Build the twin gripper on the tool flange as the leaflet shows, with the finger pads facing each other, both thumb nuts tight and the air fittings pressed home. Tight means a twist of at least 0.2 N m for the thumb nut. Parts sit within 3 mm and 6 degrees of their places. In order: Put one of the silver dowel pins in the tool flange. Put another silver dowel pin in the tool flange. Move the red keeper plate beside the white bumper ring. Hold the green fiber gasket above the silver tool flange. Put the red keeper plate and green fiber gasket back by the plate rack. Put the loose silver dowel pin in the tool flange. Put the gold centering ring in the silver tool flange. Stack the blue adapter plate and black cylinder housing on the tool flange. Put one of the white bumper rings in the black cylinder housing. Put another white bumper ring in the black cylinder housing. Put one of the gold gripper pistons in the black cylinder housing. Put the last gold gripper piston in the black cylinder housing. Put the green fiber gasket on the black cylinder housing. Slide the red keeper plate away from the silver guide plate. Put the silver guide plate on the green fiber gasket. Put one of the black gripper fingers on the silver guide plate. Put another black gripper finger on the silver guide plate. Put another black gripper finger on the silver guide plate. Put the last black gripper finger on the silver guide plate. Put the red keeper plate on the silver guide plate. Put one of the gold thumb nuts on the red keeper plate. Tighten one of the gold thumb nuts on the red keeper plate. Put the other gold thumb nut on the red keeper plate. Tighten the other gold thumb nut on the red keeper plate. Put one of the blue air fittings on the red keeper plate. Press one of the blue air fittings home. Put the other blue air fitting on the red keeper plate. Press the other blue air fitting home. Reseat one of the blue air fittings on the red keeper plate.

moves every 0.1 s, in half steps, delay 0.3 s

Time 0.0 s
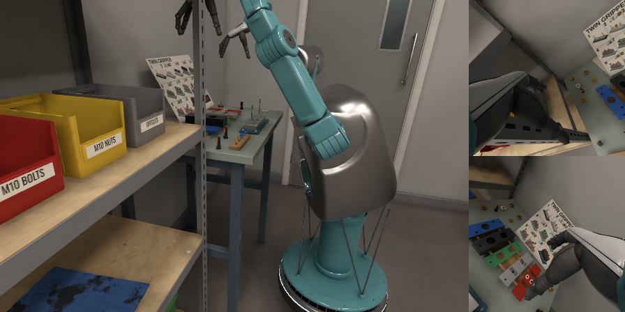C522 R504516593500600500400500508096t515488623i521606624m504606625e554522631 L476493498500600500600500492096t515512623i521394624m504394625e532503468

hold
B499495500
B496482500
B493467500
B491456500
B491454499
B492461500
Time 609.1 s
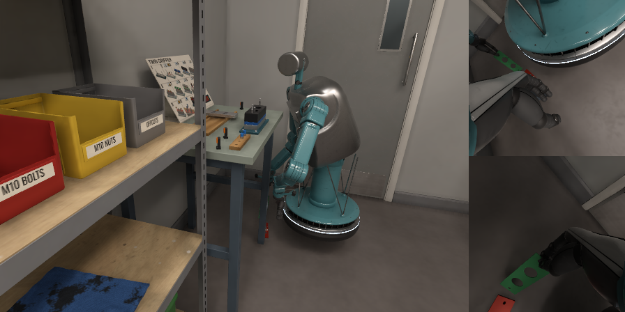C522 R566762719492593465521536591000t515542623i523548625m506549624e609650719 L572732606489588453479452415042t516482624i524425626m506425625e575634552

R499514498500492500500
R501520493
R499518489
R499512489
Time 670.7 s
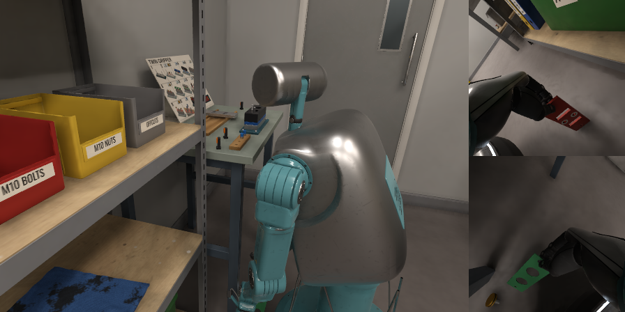C522 R544757503472590467540543581000t515542623i523547625m507548624e595650512 L511759432508599507545490589000t515460623i522449625m506448625e530651410

R501500497503500501500 L499490503515498495500
R501500497 L500496504515500495500
R501500497 L500498504515500495500
R503500496502502499500 L502500508515500495500
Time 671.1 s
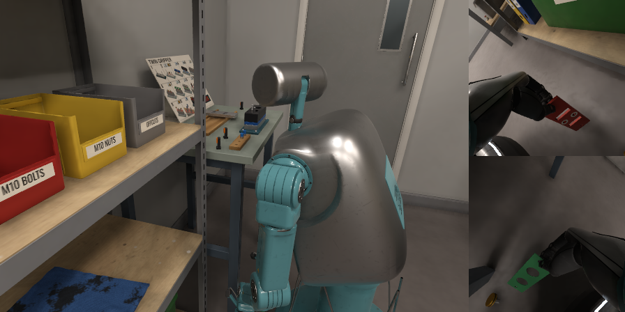C522 R544757503471590468540542581000t515542623i523548625m507548624e595650511 L511756432512598517544479587000t515460623i522449625m506448625e531651400

R503498496 L502500508513500494500
L503500510513500494500
R502500499 L503500512513500496500
R504500498503500501500 L505502515513500496500e493500490
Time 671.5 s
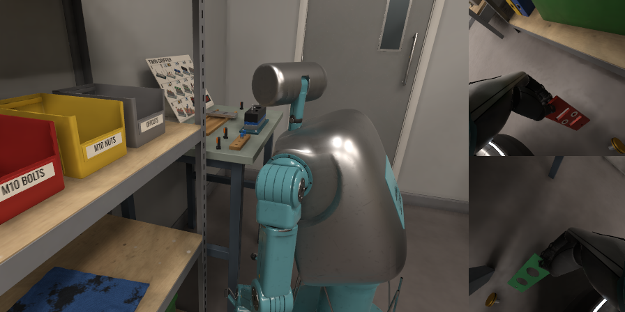C522 R544757502471590469541541581000t515542623i523548625m507548624e595650510 L512756434515595528543468584000t515460623i522449625m506448625e531651394

R503500496 L505502515511500495500
L504502513509500496500
R501500497500502500500 L504502509507500497500
L503500505
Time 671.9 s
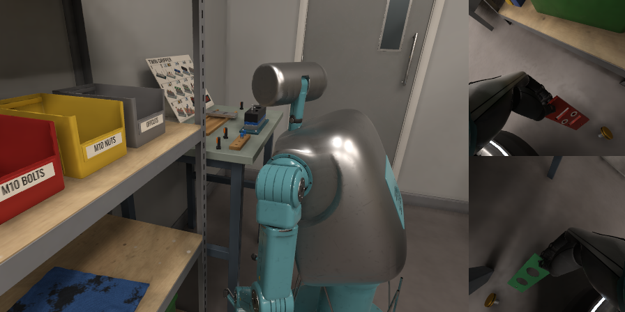C522 R545756502471591470541541582000t515542623i523548625m507548624e596650510 L513756437519591537542459581000t516460623i522448625m506448625e531651392

L501500502
hold
hold
B500500499
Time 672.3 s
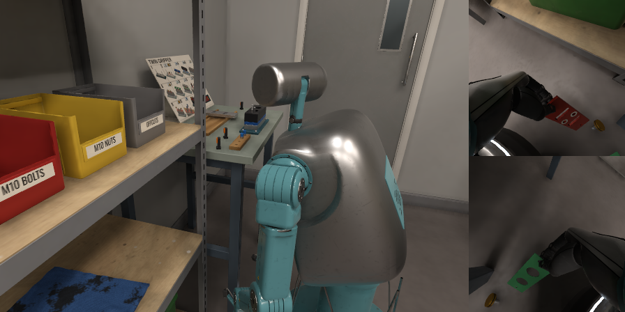C522 R545756501470591470542540582000t515542623i523548625m507548624e596650509 L513756439521589541541454579000t516460623i522448625m506448625e530651392

B502506490
B505516474
B508527457
B511534445
